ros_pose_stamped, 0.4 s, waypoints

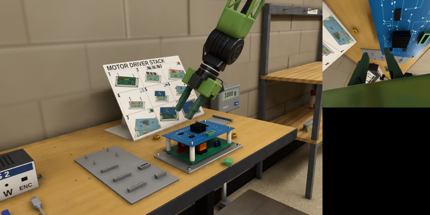R 927 87 917, 47 26 -84, -85 39 -36, 40. Base. Camera 649 840 1157, 41 -88 -26, -91 -41 -5
pose: {position: {x: 0.9271, y: 0.0867, z: 0.9165}, orientation: {x: -0.552, y: 0.784, z: -0.030, w: 0.282}}
gripper: {position: 0.0404}
base: {forward: 0.0000, left: 0.0000, turn_left: 0.000}

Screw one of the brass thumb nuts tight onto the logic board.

pose: {position: {x: 0.9747, y: 0.0655, z: 0.8893}, orientation: {x: -0.600, y: 0.769, z: -0.162, w: 0.146}}
gripper: {position: 0.0374}
